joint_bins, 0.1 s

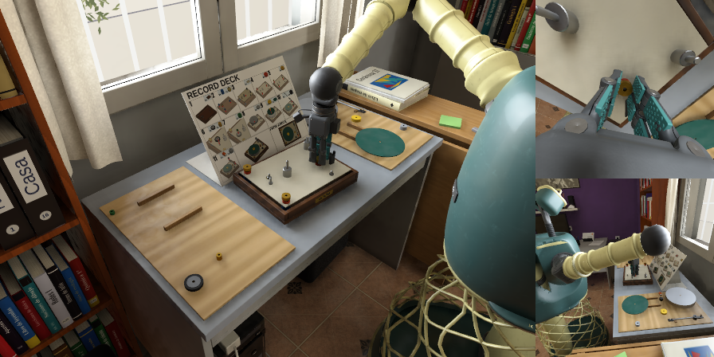R joints 123 50 55 130 -79 -71 81, 553 -176 83, 0 0 -100, -14 -99 0, 21. Torso joints 480. Base. Camera 383 780 734, 26 -75 -61, -95 -33 -1

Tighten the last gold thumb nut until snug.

128 128 128 128 128 128 129 1 128 128 128 128
